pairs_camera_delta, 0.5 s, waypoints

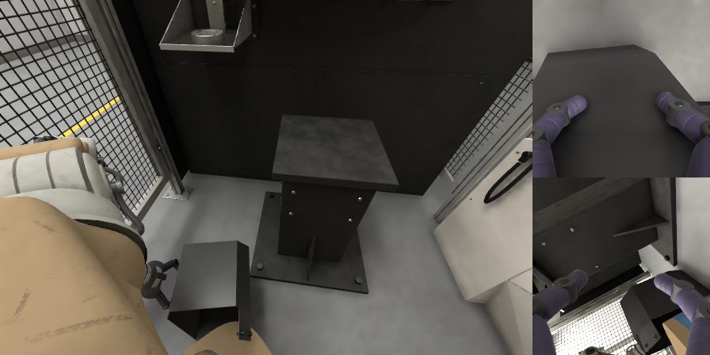R 281 422 447, -25 -49 83, -39 84 38, 66, tips 0 -42 146, 0 41 146. L -262 334 666, 37 54 75, -9 -79 61, 69, tips 0 43 146, 0 -43 147. Head 53 44. Camera 864, 0 -72 -70

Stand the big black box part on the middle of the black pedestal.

R: position x=+0 y=+0 z=+0 rotation rx=-0.3 ry=+0.1 rz=-0.2 grip=+1 thumb thumb_x=+0 thumb_y=+0 thumb_z=+0 index index_x=+0 index_y=+0 index_z=+0 | L: position x=+25 y=-10 z=+11 rotation rx=-0.1 ry=+4.6 rz=+4.1 grip=-4 thumb thumb_x=+0 thumb_y=-2 thumb_z=-1 index index_x=+0 index_y=+2 index_z=+0 | head pan=+0.0 tilt=+0.1
